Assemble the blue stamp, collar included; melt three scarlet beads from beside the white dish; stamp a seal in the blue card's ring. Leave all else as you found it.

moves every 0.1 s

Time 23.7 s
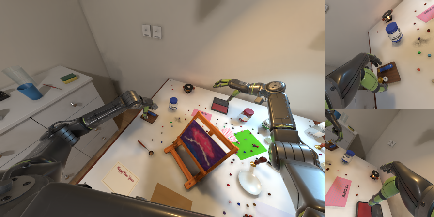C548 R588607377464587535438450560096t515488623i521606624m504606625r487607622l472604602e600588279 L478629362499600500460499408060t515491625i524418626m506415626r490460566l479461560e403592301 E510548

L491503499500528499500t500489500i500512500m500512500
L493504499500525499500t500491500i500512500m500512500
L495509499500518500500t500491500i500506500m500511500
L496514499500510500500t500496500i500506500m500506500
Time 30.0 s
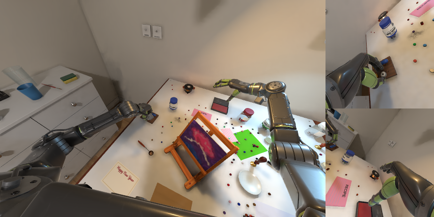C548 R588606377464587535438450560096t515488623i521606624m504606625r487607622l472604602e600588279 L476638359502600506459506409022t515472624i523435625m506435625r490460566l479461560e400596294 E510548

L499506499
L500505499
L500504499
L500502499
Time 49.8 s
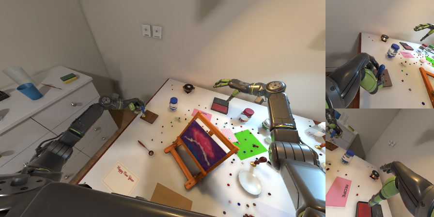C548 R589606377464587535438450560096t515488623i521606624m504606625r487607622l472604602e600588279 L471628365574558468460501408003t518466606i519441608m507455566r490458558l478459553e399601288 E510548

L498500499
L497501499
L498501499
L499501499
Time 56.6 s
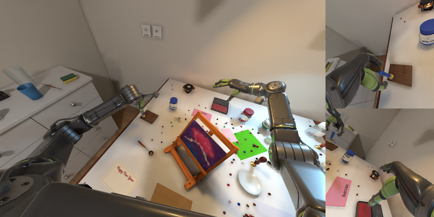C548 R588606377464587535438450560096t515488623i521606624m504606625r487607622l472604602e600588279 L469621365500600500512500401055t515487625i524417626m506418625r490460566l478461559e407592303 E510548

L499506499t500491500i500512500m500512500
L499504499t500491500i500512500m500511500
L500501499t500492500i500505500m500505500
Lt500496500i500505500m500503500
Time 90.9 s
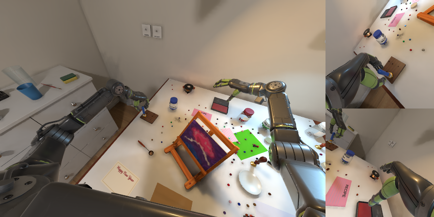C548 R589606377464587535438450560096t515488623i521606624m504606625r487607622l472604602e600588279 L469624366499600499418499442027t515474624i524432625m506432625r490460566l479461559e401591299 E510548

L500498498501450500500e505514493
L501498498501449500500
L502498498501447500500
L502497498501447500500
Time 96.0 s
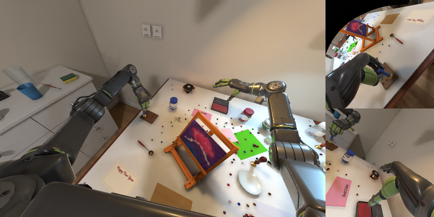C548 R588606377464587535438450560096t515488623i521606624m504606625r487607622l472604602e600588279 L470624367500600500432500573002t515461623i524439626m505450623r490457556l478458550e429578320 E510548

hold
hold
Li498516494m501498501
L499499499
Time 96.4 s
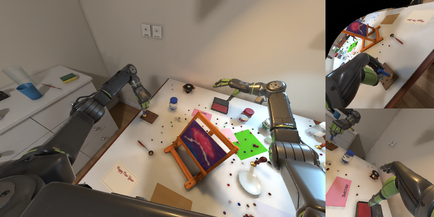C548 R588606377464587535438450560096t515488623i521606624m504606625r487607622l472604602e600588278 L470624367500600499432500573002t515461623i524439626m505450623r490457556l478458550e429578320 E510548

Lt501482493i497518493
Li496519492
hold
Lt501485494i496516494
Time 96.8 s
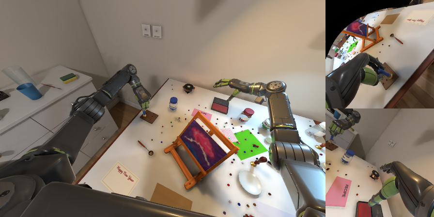C548 R588606377464587535438450560096t515488623i521606624m504606625r487607622l472604602e600588278 L470624367500600499432500573002t515461623i525439626m506449624r490457556l478458550e429578320 E510548

L499500498t501494498i498506498m500500501
L499502498t501501500i499499500m500499500
Lt501503500i500497500m500497500
Lt500504500i500495500m500495500
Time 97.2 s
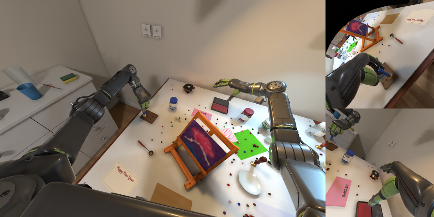C548 R588606377464587535438450560096t515488623i521606624m504606625r487607622l472604602e600588278 L470624367500600500432500573006t514463624i525437626m506448624r490457556l478458550e428578320 E510548

Lt500511500i500491499m500485500r500502503l500501503
Li499493499m500487501r500503504
Li499499500r500502506l501502506
Ll500501503
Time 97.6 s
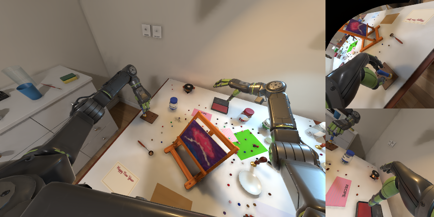C548 R588606377464587535438450560096t515488623i521606624m504606625r487607622l472604602e600588278 L470624367500600499432500573026t514473624i524430625m506434625r490460560l478459554e429578320 E510548

Lt501501501r500500503l501502504
L500499499500498500500r500500502l501501503
L499500499501481500500r500500502
L499500499501459500500r500500502l500500502
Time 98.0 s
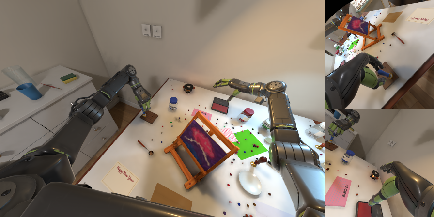C548 R588606377464587535438450560096t515488623i521606624m504606625r487607622l472604602e600588278 L470624367499600500429500570026t515474624i524432626m506433625r490460563l479461558e425580318 E510548

L497499499501447500500r500500502
L497498499501444499500
L498498499501445499500
L499498498501446499500
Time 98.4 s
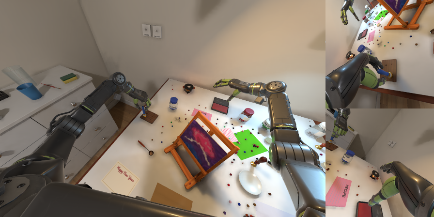C548 R589606377464587535438450560096t515488623i521606624m504606625r487607622l472604602e600588278 L469625367499600499400499491026t515474625i524432626m506433625r490460566l478461559e408589306 E510548

L500497498501448500500
L500497498501450500500
L500498498501450499500e497512488
L500498497501450499500
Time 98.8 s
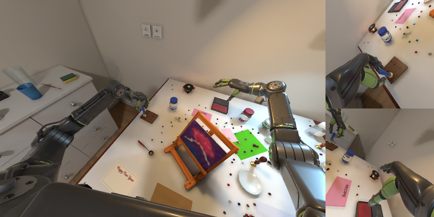C548 R589606377464587535438450560096t515488623i521606624m504606625r487607622l472604602e600588279 L469624366499600499428499431026t515474625i524432626m506433625r490460566l478461559e400593298 E510548

L501497498501449500500
L501498498501446500500
L502498498501451500500
L501498498500472500500
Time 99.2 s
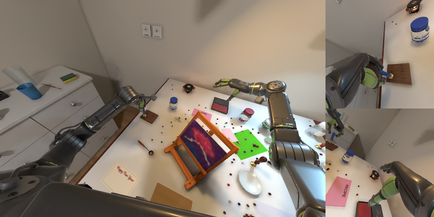C548 R588606377464587535438450560096t515488623i521606624m504606625r487607622l472604602e600588279 L470623366500600501504501400026t515474625i524432626m506433625r490460566l478461559e411600299 E510548

L500499498499491501500
hold
hold
L500499499500500500500
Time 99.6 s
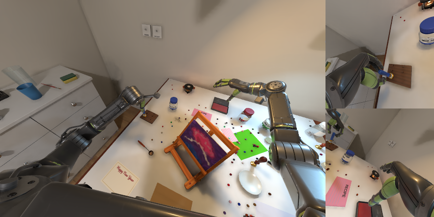C548 R588606377464587535438450560096t515488623i521606624m504606625r487607622l472604602e600588279 L470623366500600500512500401026t515474625i524432626m506433625r490460566l478461559e413601300 E510548

Lt500497500i499503500m500501501
Lt500494500i499506500m500504501
L501499500
Lt500495500i500506500m500506500
Lt500495500i500506500m500506500
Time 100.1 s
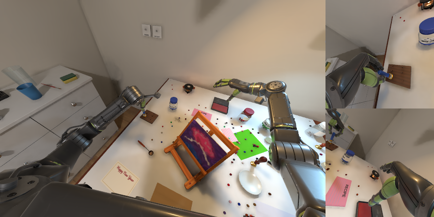C548 R588606377464587535438450560096t515488623i521606624m504606625r487607622l472604602e600588279 L470623366500600500512500401017t515468625i523438626m506437626r490460566l478461559e413601300 E510548

L500499499t500495500i500506500m500506500
Lt500495500i500506500m500506500
Lt500497499i500503499m500502499
Lt501488496i499506497m500505497r500500499l500500499
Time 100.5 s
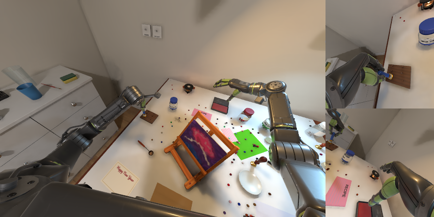C548 R588606377464587535438450560096t515488623i521606624m504606625r487607622l472604602e600588279 L470623366500600500512500401009t515466625i524443626m506442626r490460566l478461559e414601300 E510548

Lt502480492i498509496m500508495r500500497l501500497
Lt503476490i498511495m500510494
Lr500500497l501499497
Lt502478491i497512495m499511494r500500497l501499497
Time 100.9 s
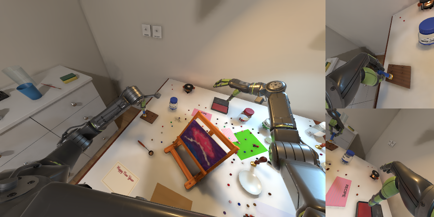C548 R588606377464587535438450560096t515488623i521606624m504606625r487607622l472604602e600588279 L470623366500600500512500401006t516463624i525443625m507442625r490460563l479461556e414601300 E510548

Lm499512495
L498498499r500500497l500500498
Lr500499497l500500498
hold
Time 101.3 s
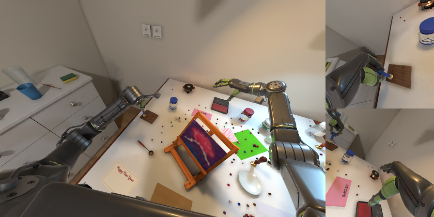C548 R588606377464587535438450560096t515488623i521606624m504606625r487607622l472604602e600588279 L470623366500600500512500401006t515463624i524443625m506442625r490460560l479460554e413601300 E510548

hold
L500500499r499499498l500499499
L500501499
L500501498500506500500
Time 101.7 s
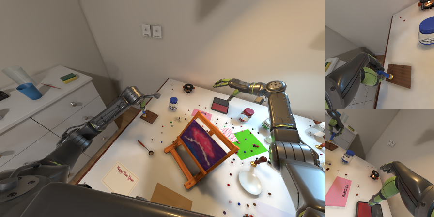C548 R588606377464587535438450560096t515488623i521606624m504606625r487607622l472604602e600588279 L470624366500600500511500401006t515463624i524443625m506442625r490458557l479459552e413601300 E510548

L499502498500523500500r500499499l500499499
L498502499499539500500
L497502500499546500500
L497503500499547500500
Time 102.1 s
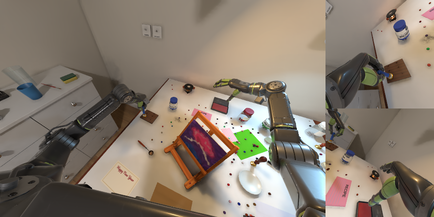C548 R589606377464587535438450560096t515488623i521606624m504606625r487607622l472604602e600588279 L470624366499600500456499410006t515463624i524443625m506442625r490458556l478458551e404596298 E510548

L498503500499547500500
L498503500499547500500
L497503500499547499500
L498504500499547499500
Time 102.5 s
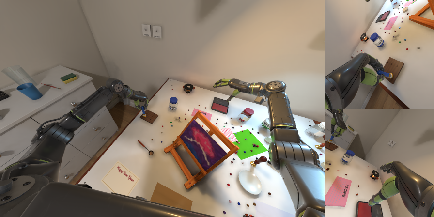C548 R588606377464587535438450560096t515488623i521606624m504606625r487607622l472604602e600588279 L469623366499600500412499452006t515463624i524443625m506442625r490458556l478458551e401590301 E510548

L499504499499547500500
L499503499499547500500
L499503500499547500500
L499504500499547501500
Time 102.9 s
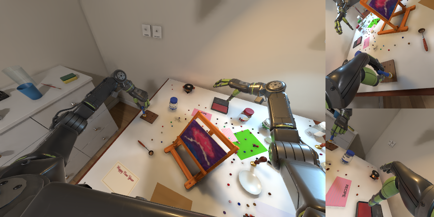C548 R588606377464587535438450560096t515488623i521606624m504606625r487607622l472604602e600588279 L469624367500600500404500527006t516463624i524443625m506443625r490458556l478458551e411586310 E510548

L499504499499547501500
L499503499499546501500
L499503499499532501500
hold
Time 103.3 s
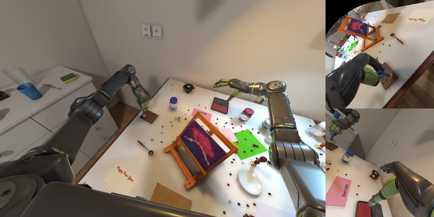C548 R588606377464587535438450560096t515488623i521606624m504606625r487607622l472604602e599588279 L469624367500600500430500572006t516463624i524443625m506443625r490458556l478458551e427578320 E510548

hold
hold
L498503498
hold
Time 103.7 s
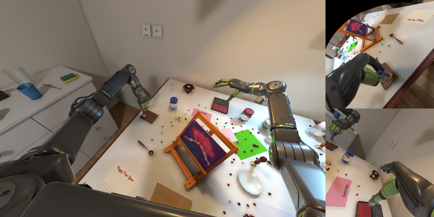C548 R588606377464587535438450560096t515488623i521606624m504606625r487607622l472604602e600588279 L469624367500600500432500573006t516463624i524443625m506443625r490458556l478458551e428578320 E510548

L499499500500500500500
hold
hold
L500500498
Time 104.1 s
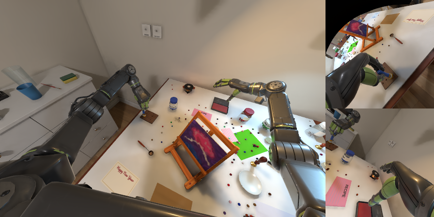C548 R588606377464587535438450560096t515488623i521606624m504606625r487607622l472604602e600588278 L469623367500600500432500573006t516463624i524443625m506442625r490458556l478458551e428578320 E510548

Lt502480492
L499501498t501490497i499506498m500505498
L499502498t500501500i500499500m500499500
L499502498t500502500i500497500m500497500
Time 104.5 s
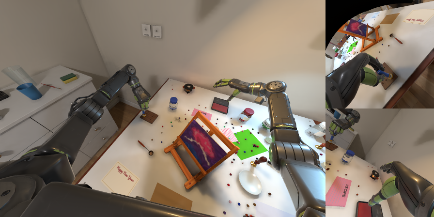C548 R588606377464587535438450560096t515488623i521606624m504606625r487607622l472604602e600588279 L469624367500600500432500573007t516465624i524443625m506442625r490458556l478458551e427578320 E510548

Lt500504500i500495500m500495500
Lt500508500i500491500m500490500r500501502l500501501
Lt500509500i500492500r500501504l501503503
Lt500506500m500495500l501502505
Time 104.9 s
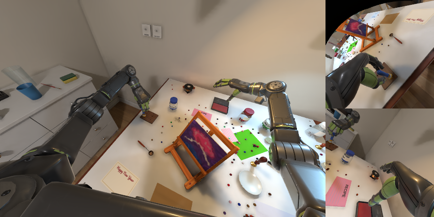C548 R588606377464587535438450560096t515488623i521606624m504606625r487607622l472604602e600588278 L469624366500600500432500573024t515472624i524434625m506433625r490459558l478460552e427578319 E510548

Lt500502500i500499500r500501506l500501503
Ll500500502
Lr500501505l500500502
Lr500500502
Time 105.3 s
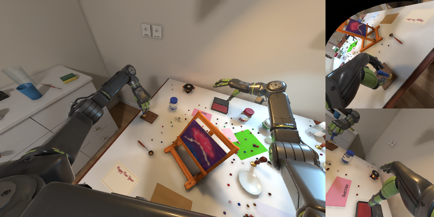C548 R588606377464587535438450560096t515488623i521606624m504606625r487607622l472604602e600588278 L469624366500600500432500573027t515474624i524433625m506432625r490460565l478461557e427578319 E510548

Lr500500502
L499499499500486501500l501500502
L499500499501463501500
L498500498501449500500
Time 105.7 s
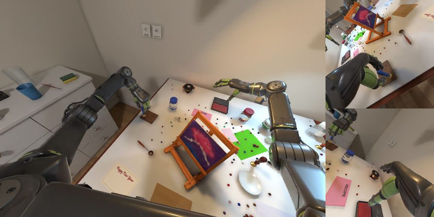C548 R588606377464587535438450560096t515488623i521606624m504606625r487607622l472604602e600588278 L469625366498600500411498545027t515474624i524433625m506432625r490460566l479461559e421582316 E510548

L498499498501444499500l500500501
L499498498501444499500
L500497498501446499500
L500497499501447499500
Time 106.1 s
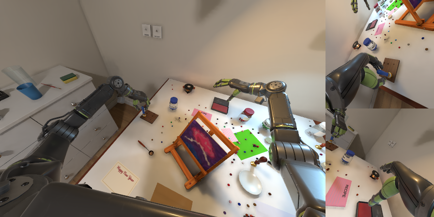C548 R589606377464587535438450560096t515488623i521606624m504606625r487607622l472604602e600588279 L469624366499600499406498466027t515474624i524433625m506432625r490460566l479461559e404589303 E510548

L501498499501449499500
L501498498501451500500
L501498497501451500500e506515493
L501498497501449500500
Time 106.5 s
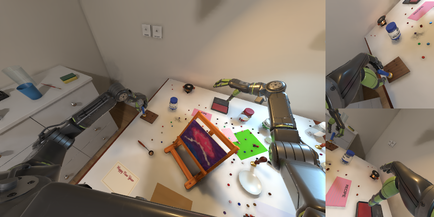C548 R589606377464587535438450560096t515488623i521606624m504606625r487607622l472604602e600588279 L469624365499600499454499411027t515474624i524433625m506432625r490460566l479461559e401594297 E510548

L501498498501447500500
L501498498501449500500
L501498498501467500500
L500498498500487501500
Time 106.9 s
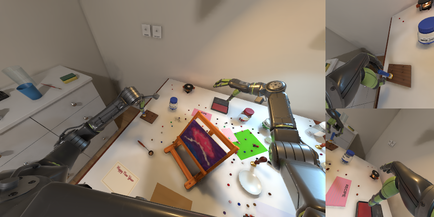C548 R588606377464587535438450560096t515488623i521606624m504606625r487607622l472604602e599588279 L469623365500600501511501401027t515474624i524433625m506432625r490460566l479461559e411601299 E510548

hold
hold
L500500499
hold
L501500499
